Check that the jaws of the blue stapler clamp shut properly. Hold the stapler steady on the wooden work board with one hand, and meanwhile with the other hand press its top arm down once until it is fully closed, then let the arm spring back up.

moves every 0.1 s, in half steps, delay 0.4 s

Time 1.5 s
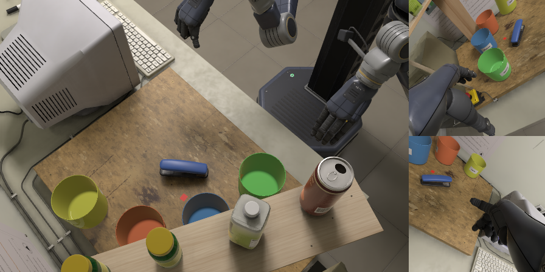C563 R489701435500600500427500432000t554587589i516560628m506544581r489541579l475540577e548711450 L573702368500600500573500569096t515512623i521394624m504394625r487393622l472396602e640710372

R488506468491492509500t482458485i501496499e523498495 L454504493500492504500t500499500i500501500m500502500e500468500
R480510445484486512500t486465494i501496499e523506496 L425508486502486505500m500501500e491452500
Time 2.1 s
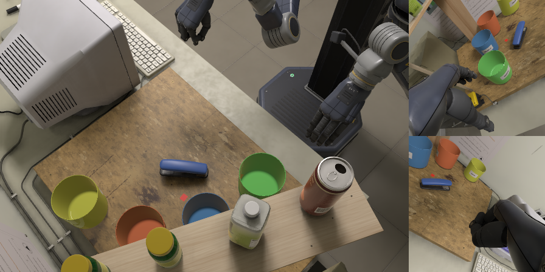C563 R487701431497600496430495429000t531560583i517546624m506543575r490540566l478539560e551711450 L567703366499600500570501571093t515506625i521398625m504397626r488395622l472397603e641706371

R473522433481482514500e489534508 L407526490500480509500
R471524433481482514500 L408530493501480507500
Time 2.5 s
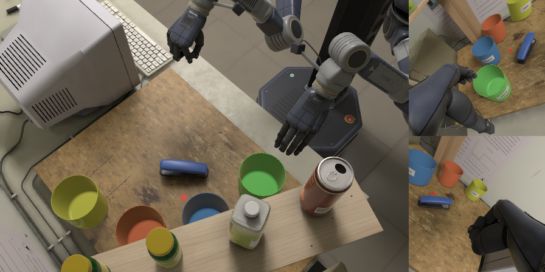C563 R480705415488598482441478422000t531555583i519539621m506543575r490540566l478539560e553715450 L546707363494600502560502580096t515510623i521397624m504396625r488395622l472397603e630699372

R471530436481484514500 L411542496501480510500
R471532436482484515500 L412546497500480509500
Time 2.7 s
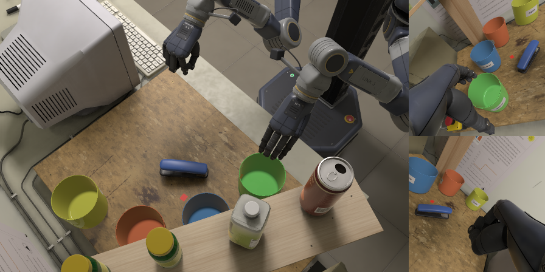C563 R477707407484595474448470420000t531555582i519538621m506543575r490540566l478539560e552718450 L536710361491600502554503584096t515510624i521397624m504396625r488395622l472397603e622699373

R472538439482484513500 L417552497500480509500
R471542441482484513500 L422560500502480508500
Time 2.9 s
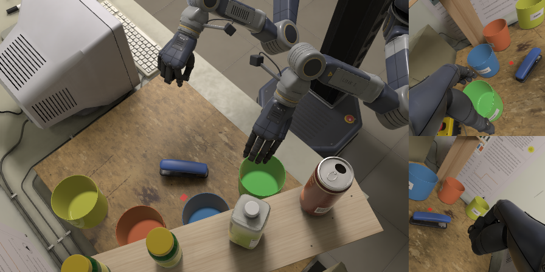C563 R474710399481592467455462419000t531555582i519538621m506543575r490540566l478539560e550721451 L525714360488599502548504588096t515510624i521397624m504396625r488395622l472397603e614700375

R472546443482484513500e474510513 L428566502502480508500
R474550447482486513500 L437574502500478509500
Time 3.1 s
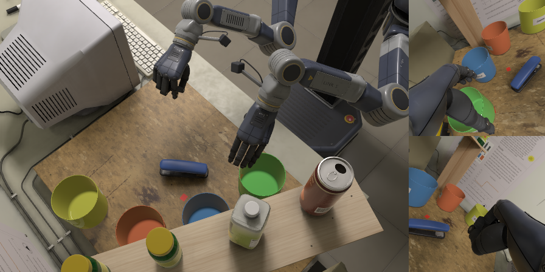C563 R470713391479589459462454419000t531555582i519538621m506543575r490540566l478539560e549723452 L515718359485599502541504591096t515510624i521397624m504396625r488395622l472397603e606701379

R478552453483486514500 L453576502500480509500
R481552464487488511500 L469576503501482507500
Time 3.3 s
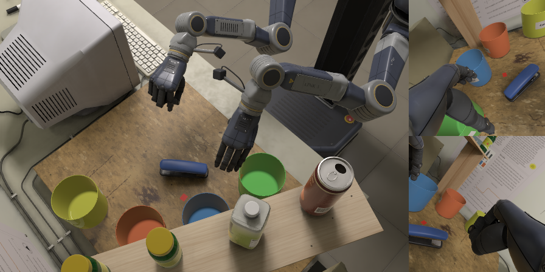C563 R467718384478585452470448420000t531555582i519538621m506543575r490540566l478539560e546725454 L506724359482598501534505594096t515510624i521397624m504396625r488395622l472397603e598703383

R488540475489492508500 L485560503501486507500
R493526487493494505500 L495538504500492504500
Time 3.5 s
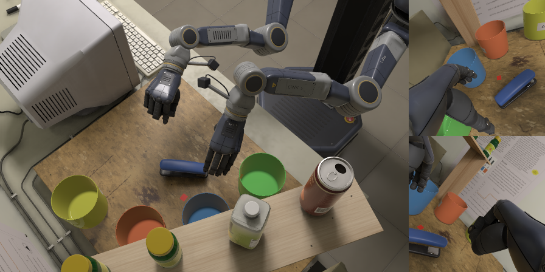C563 R464721378477582447476443422000t531555582i519538621m506543575r490540566l478539560e543726455 L499729359480598502528504596096t515510624i521397624m504396625r488395622l472397603e592705388

R498514495495496504500 L503518504
L503506504
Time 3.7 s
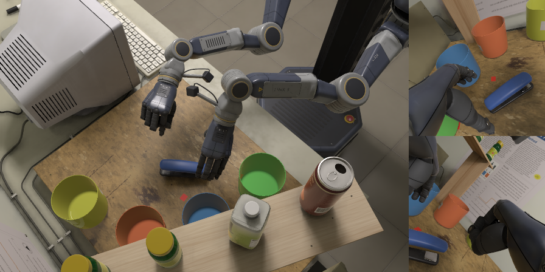C563 R461728371476576440485436425000t531555582i519538621m506543575r490540566l478539560e539727456 L492740359476597500519505598096t515510624i521397624m504396625r488395622l472397603e587708392

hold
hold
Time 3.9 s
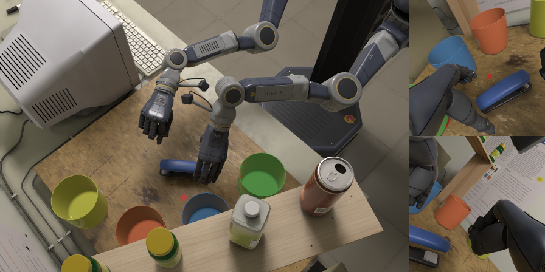C563 R459733367476573436489433427000t531555582i519538621m506543575r490540566l478539560e536728458 L489747359474597499513505599096t515510624i521397624m504396625r488395622l472397603e585712394

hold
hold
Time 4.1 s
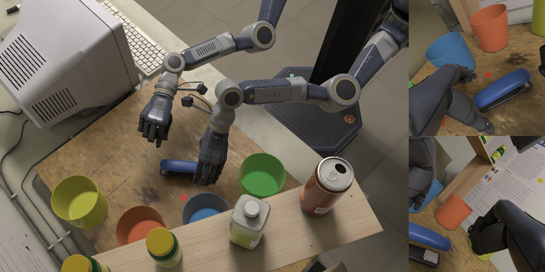C563 R458735367476572435491432428000t531555582i519538621m506543575r490540566l478539560e535728459 L489749359473596499512505599096t515510624i521397624m504396625r488395622l472397603e585713395

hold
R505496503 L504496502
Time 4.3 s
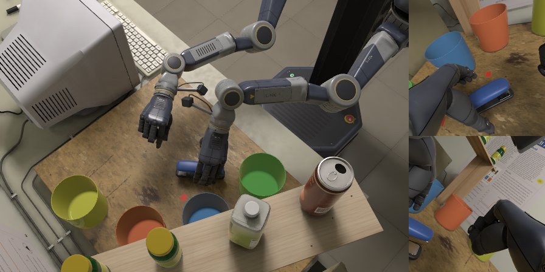C563 R458735366476571434491431428000t531555582i519538621m506543575r490540566l478539560e535728459 L489750359473596498512505599096t515510624i521397624m504396625r488395622l472397603e585713395

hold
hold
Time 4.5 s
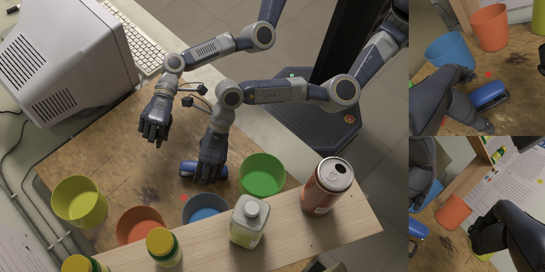C563 R458735366476571434491431428000t531555582i519538621m506543575r490540566l478539560e535728459 L489750359473596498512505599096t515510624i521397624m504396625r488395622l472397603e585713395

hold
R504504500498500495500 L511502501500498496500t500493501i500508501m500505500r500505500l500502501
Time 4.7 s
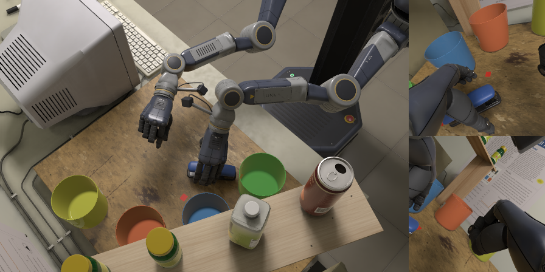C563 R458735366476571434491431428000t531555582i519538621m506543575r490540566l478539560e535728459 L489750359473596498512505599096t515510624i521397624m504396625r488395622l472397603e585713395

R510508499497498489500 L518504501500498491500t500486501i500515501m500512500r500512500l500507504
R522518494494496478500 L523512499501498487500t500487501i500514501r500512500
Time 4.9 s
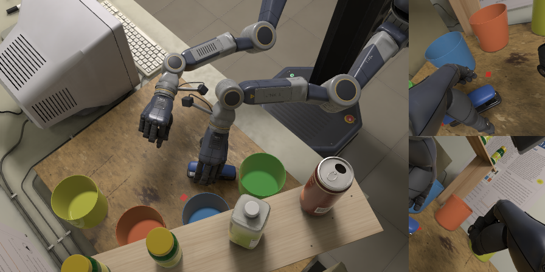C563 R459735367476571434491431428000t531555582i519538621m506543575r490540566l478539560e536728459 L489749359473596498512505599096t515510624i521397624m504396625r488395622l472397603e585713394

R531526490490494469500 L526520498501498482500t500490500i500505500m500511500r500511500l501506503
R535528487489494466500 L523528499501498482500t500497500i500503500m500505500r500505500l501508503
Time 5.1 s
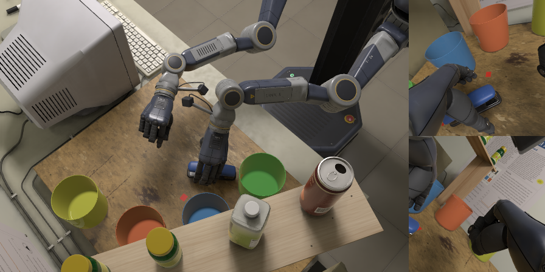C563 R459735367476571434491431428000t531555582i519538621m506543575r490540566l478539560e536728459 L489749359473596498512505599096t515510624i521397624m504396625r488395622l472397603e585713394

R535524490489494466500 L519534499502500485500t500501500i500499500m500500499r500504500l500504502
R540522490490494465500 L513534501501500489500t500496500i500504500m500500499l500504502
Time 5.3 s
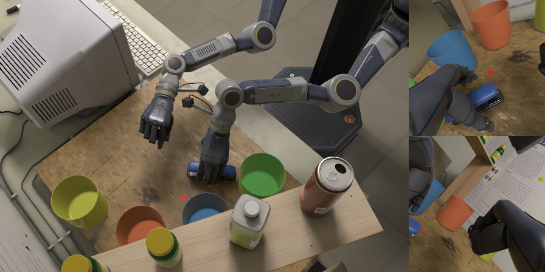C563 R460736366479572433489431429000t531555582i519538621m506543575r490540566l478539560e535728459 L491750359477597498511504599085t515503625i521404625m504401625r488401622l472399604e585713394

R543520489490494465500 L506530501499498493500t500499500i500503500m500504500r500503500l500506501
R543516492489494466500 L504520502500498496500t500491500i500511500m500512501r500511500l500513501
